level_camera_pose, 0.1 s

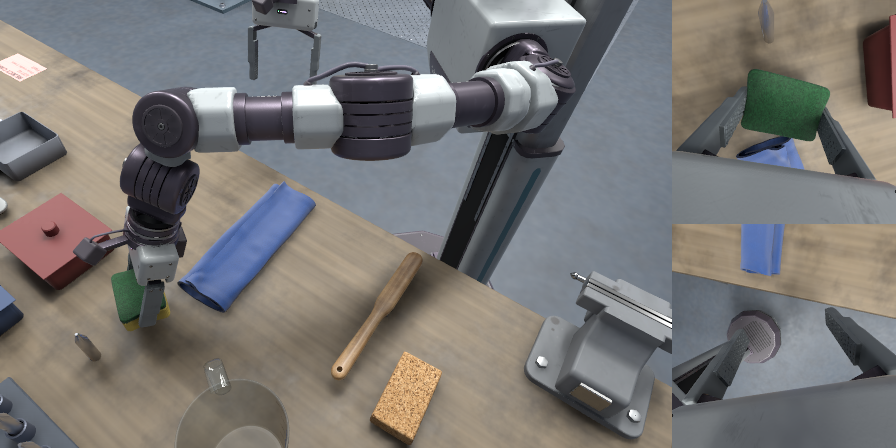R -79 464 758, -5 94 -33, -99 0 16, 104. L -270 597 353, -32 93 -18, -45 1 89, 85. Camera 652, 4 76 65, 100 -5 0
R480616440495594467401500516104 L433649338468593482455501589085

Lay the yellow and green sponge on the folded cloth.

R480616439 L433649338468593482455501589084
